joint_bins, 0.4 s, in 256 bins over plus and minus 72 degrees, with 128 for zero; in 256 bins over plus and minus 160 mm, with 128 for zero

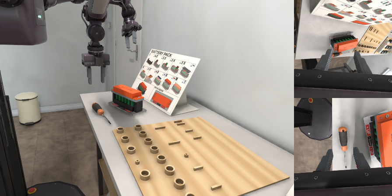R joints 96 17 -107 117 -71 -1 81, 334 -6 153, -2 5 -100, 95 31 0, 48. L joints 115 57 -119 82 -66 46 -30, 543 269 296, 0 -58 -82, 46 -73 51, 52. Torso joints 841. Base. Camera 326 -893 389, 26 91 -34, 97 -26 5

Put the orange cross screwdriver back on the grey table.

done
